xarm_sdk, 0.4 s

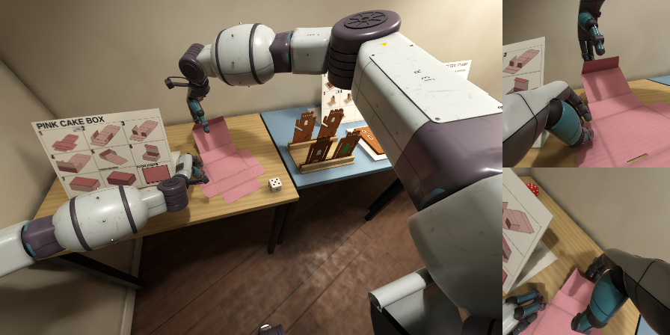R 817 -29 173, -32 -7 -94, 93 18 -33, 94, tips 21 1 153, 29 115 154, 5 116 154. L 711 26 28, 42 -37 -83, -91 -18 -38, 14, tips 22 -41 153, 30 -75 154, 6 -76 155. Base. Camera 148 -24 643, 62 -20 -76, -31 -95 0
right.set_servo_cartesian([817.4, -28.7, 173.3, -160.9, 0.4, 101.0])
right.set_gripper_position(673)
right.move_thumb(21.5, 1.1, 152.9)
right.move_index(29.4, 115.5, 154.3)
right.move_middle(5.5, 115.8, 154.1)
left.set_servo_cartesian([710.7, 25.6, 28.4, -155.6, -24.4, -89.6])
left.set_gripper_position(102)
left.move_thumb(21.5, -40.8, 153.0)
left.move_index(29.8, -75.4, 154.2)
left.move_middle(6.0, -75.6, 154.9)
base.move(0.0, 0.0, 0.0)

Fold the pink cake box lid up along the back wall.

right.set_servo_cartesian([747.0, -44.0, 192.9, -162.1, -0.3, 101.5])
right.set_gripper_position(666)
right.move_thumb(21.4, 0.4, 152.7)
right.move_index(29.3, 114.6, 154.4)
right.move_middle(6.5, 114.8, 155.1)
left.set_servo_cartesian([709.5, 26.2, 20.1, -155.9, -24.1, -89.5])
left.set_gripper_position(222)
left.move_thumb(13.5, -24.1, 155.7)
left.move_index(29.8, -75.5, 153.7)
